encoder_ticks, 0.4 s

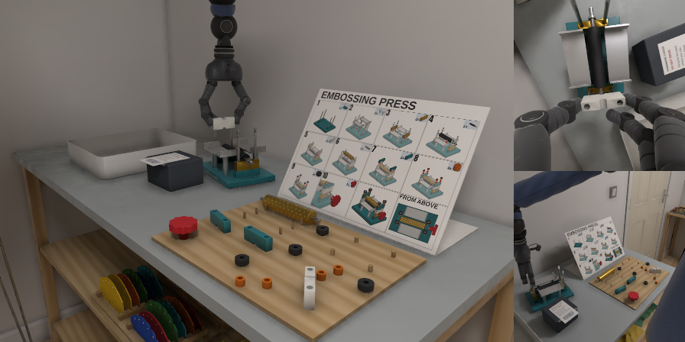R joints 86 4 -111 71 -70 3 -2, 818 112 158, -2 -1 -100, -94 34 2, 50, tips 0 -38 176, 15 47 179, -15 23 175. Torso joints 922. Base. Camera 107 -975 389, 58 76 -29, 79 -61 0
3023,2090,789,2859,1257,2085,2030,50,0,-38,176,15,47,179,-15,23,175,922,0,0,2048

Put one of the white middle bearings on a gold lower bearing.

2988,2078,774,2819,1281,2073,2007,35,0,-21,173,15,19,174,-15,23,175,922,0,0,2048
